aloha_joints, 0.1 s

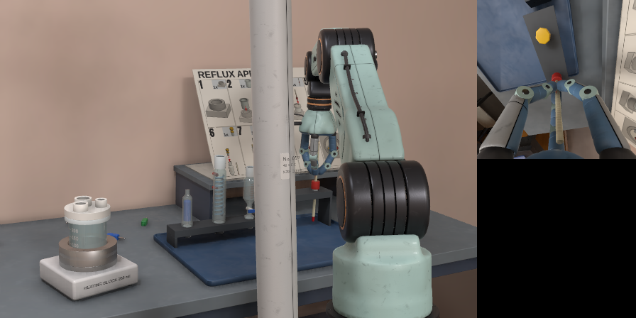R joints 27 47 51 3 76 17, 578 -295 1029, 0 0 -100, 71 -70 0, 1, tips 0 -7 146, 8 4 146, -9 5 146. Torso joints 289. Base. Camera -776 640 1403, 86 -46 -21, -46 -89 3
[0.474, 0.825, 0.884, 0.058, 1.325, 0.294, 0.01, 0.000, -0.007, 0.146, 0.008, 0.004, 0.146, -0.009, 0.005, 0.146, 0.289, 0.000, 0.000, 0.000]

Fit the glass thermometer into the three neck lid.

[0.475, 0.819, 0.884, 0.058, 1.331, 0.293, 0.00, 0.000, 0.003, 0.141, -0.004, -0.002, 0.139, 0.003, -0.002, 0.139, 0.289, 0.000, 0.000, 0.000]
